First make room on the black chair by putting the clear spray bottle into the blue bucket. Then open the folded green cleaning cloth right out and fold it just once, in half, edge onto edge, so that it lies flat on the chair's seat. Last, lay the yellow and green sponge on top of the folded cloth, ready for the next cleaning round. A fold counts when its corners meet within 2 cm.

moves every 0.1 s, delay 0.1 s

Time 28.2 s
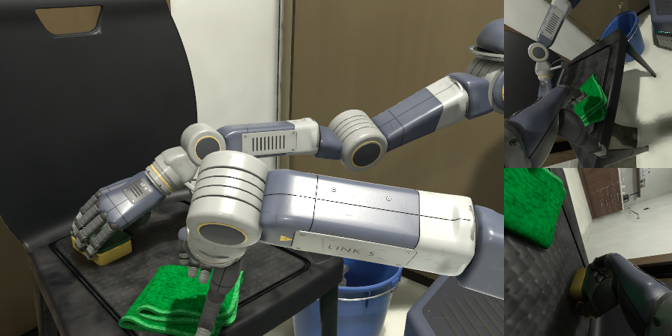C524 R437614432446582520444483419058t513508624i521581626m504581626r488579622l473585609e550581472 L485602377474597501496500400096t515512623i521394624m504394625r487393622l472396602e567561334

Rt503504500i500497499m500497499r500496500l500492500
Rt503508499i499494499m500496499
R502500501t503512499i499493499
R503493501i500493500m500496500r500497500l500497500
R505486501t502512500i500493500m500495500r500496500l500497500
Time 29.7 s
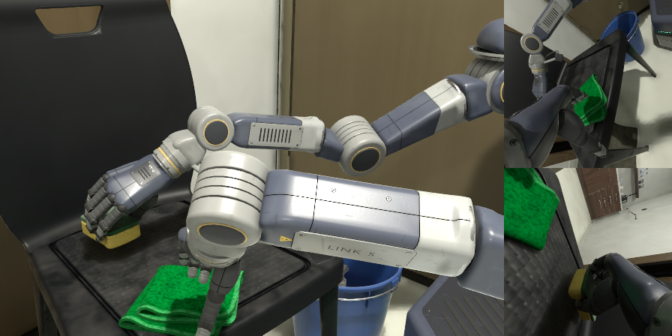C524 R442607435446582520444483419046t515513625i521575626m504572626r488568622l472568610e550585475 L485602377474597501496500400096t515512623i521394624m504394625r487393622l472396602e567561334

R525499531t500505499
R528499534
R529499536
R530499537t500506500i500497500m500499500
R530500537
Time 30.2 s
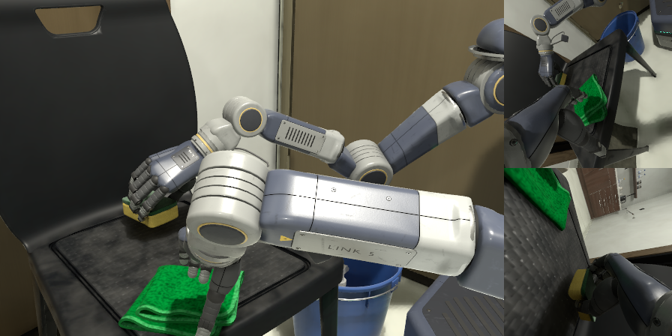C524 R456607452446582519444482419047t515511624i521574626m504572626r487567622l472568610e559602488 L485602377474597501496500400096t515512623i521394624m504394625r487393622l472396602e567561334

R529501536
R527502534
R521507527
R515512520
R511515514
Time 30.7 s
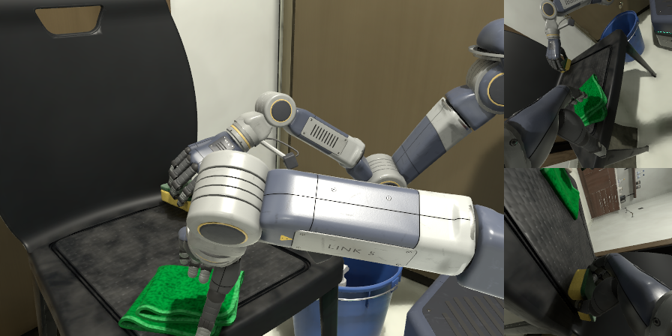C524 R470609469446582519444482419048t515511625i521575626m504572626r487567622l472568610e571613497 L485602377474597501496500400096t515512623i521394624m504394625r487393622l472396602e567561334

R507514510
R503508505
hold
hold
Rt501504500i500499500m500501500r500501500l500503500
Rt501497500i500508500m500510500r500512501l500513501
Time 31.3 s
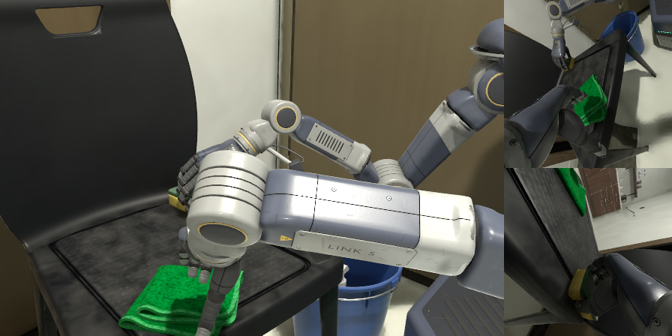C524 R473614473446582520444482419047t514512625i521575626m504572626r487568622l472568610e576616498 L485602377474597501496500400096t515512623i521394624m504394625r487393622l472396602e567561334

Rt501490500i500517500m500519500r500518501l500522499
Rt501488500i500517499m500519499r500522500l499522497
Rt502488500i500513499m500513499r500517498l501512497
Rt503490499i500505499m500505499l501506498
Rt504493499l501503499
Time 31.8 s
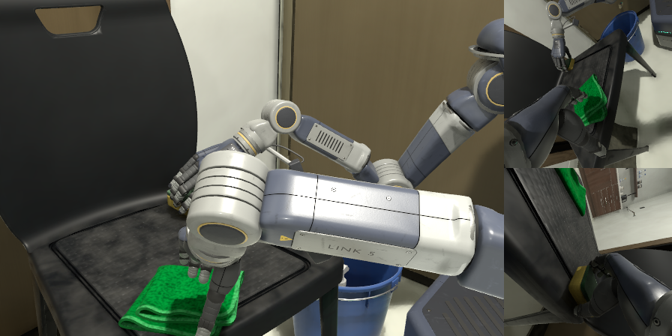C524 R473613473446582520444483419081t512500625i521596625m504595625r487594622l472594607e575616498 L485602377474597501496500400096t515512623i521394624m504394625r487393622l472396602e567561334

Rt504495499i500499500r500501500
R502494501t502498500
R504483501t502499500
R507471504498502498500t500504500i500498500m500499500r500498500l500499501
R512463510495505494500t499510501i500496500m501498500
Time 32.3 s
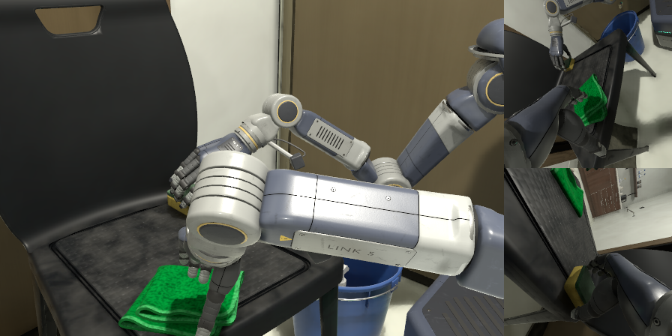C524 R474609473447583520443483419085t516495624i521595625m504595625r487596622l472597606e574616498 L485602377474597501496500400096t515512623i521394624m504394625r487393622l472396602e567561334

R516463518492510488500t499506500i500495500m500495500r500495500l500496502
R520470527489514481500i500498500m500498500l500497501
R523477531487516478500t500506500i500496500m500497500r500493500l500495502
R524481532486517477500t500502500i500499500m500499500
R521484529488515480500t500505500i500497500m500498500r500495500l500496501
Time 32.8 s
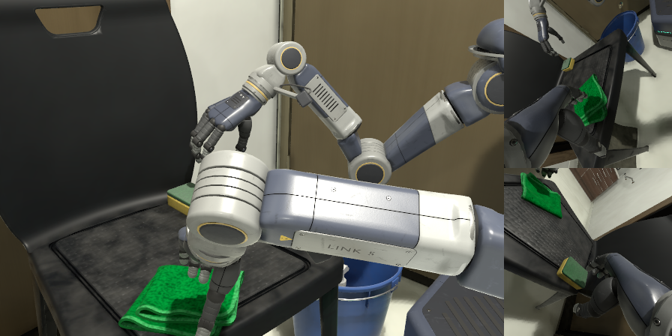C524 R485593486478597511422489438070t515505624i521589625m504591625r487588621l473590609e565605502 L485602377474597501496500400096t515512623i521394624m504394625r487393622l472396602e567561334

R516487523491512484500i500496500m500497500
R511492515494508489500t500503500i500495500m500495500
R505496507t500501500i500499500m500499500
Rt500505500i500498500m500499500
R500499500500500500500t500501500i500499500m500498500
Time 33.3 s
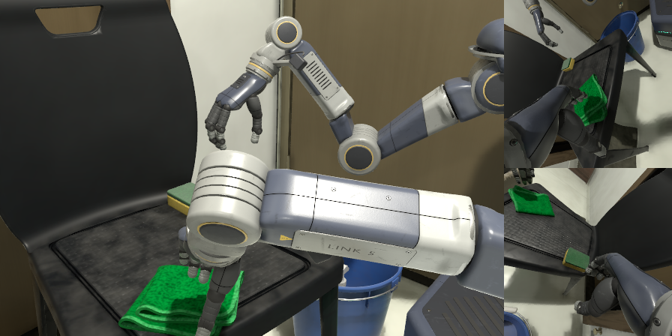C524 R493589494500600500412500452063t515509624i521585625m504587625r487585621l473587609e560598506 L485602377474597501496500400096t515512623i521394624m504394625r487393622l472396602e567561334

Rt500504500i500497500m500498500
Rt500498500i499500500m500498500 L499500505t500496501i500505501m500505500r500505500l500503502
Ri500501500 L495500514500499500500
Rt500498500i500501500 L492501521500498500500t500489501i500511501m500512500r500512500l500509504
L491501524500497500500t500487500i500512500m500512500r500512500l501509504
